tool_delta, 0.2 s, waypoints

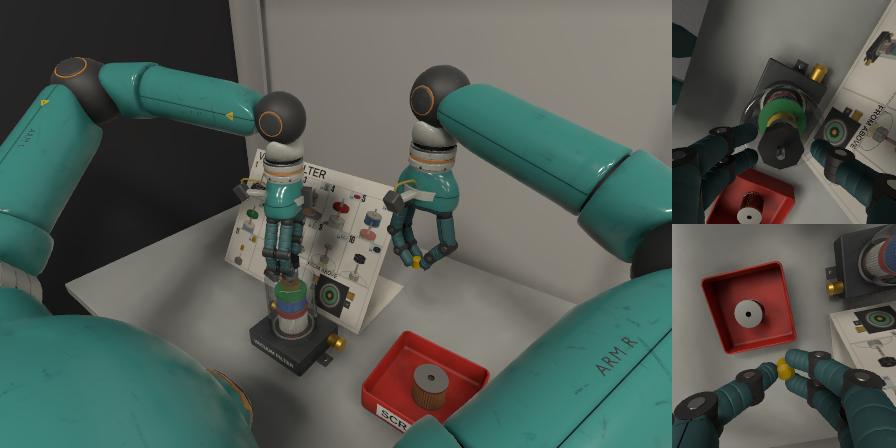R 126 322 465, 0 100 0, -70 0 72, 5, tips 0 -13 145, 12 9 146, -12 8 147. L -79 362 520, -1 100 -1, 23 1 97, 43, tips 0 31 145, 12 -30 147, -12 -29 147. Base. Camera 563, 0 50 87, 100 0 0

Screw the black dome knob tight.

R500500499500500500495t500505498i500497499m500496498 L501499500500500397501t500501500i500500500m500500500 B500500500
